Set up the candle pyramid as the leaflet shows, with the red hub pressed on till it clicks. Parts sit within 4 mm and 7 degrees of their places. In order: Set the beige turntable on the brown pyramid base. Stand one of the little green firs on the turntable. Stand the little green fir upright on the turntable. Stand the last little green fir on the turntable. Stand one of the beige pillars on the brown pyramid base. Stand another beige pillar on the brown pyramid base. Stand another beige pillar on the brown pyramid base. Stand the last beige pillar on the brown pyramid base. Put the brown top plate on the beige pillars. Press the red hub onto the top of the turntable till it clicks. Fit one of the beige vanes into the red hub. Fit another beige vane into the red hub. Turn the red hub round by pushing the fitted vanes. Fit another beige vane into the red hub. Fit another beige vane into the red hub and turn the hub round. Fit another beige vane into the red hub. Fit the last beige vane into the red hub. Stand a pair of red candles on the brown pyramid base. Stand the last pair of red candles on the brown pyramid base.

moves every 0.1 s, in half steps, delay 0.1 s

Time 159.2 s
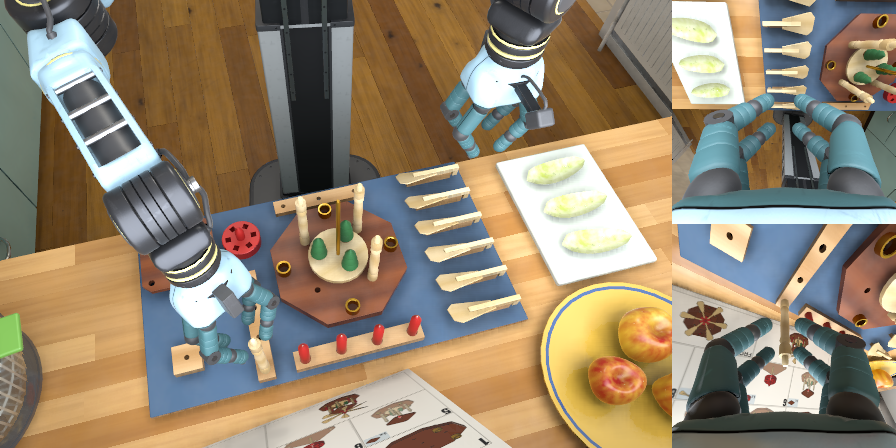C559 R470649301523594477569501572021t519481631i519518631m481518630r481482630e418595380 L544622358500600500403500475020t519518631i519482631m481483631r481518631e594573416

Rt500504501i500497501m500497501r500503501
Rt500506500
Rt500506499
Rt500507499i500495500m500495500r500505500
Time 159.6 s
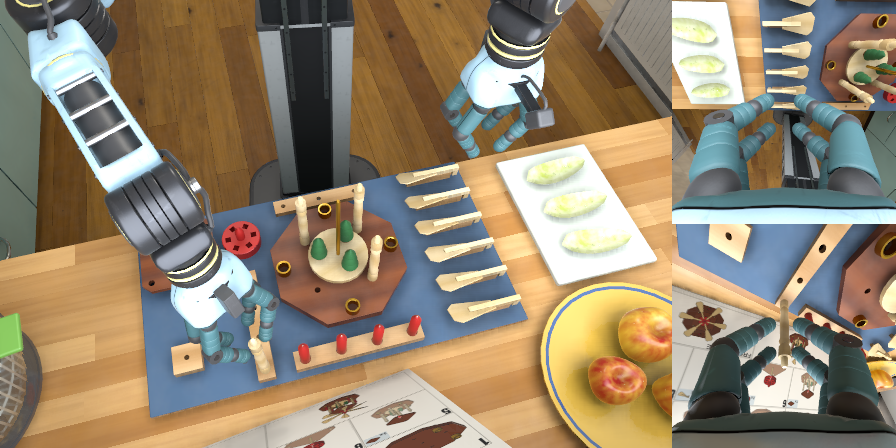C559 R470649301523594477569501572015t519485632i519516631m481516631r481484631e418595380 L544622358500600500403500475020t519518631i519482631m481483631r481518631e594573416

Rt500506500i500494500m500494500r500505500
Rr500506500
Rt500505500i500495500m500500499r500501500
Rt500505500i500494500m500500499r500500499
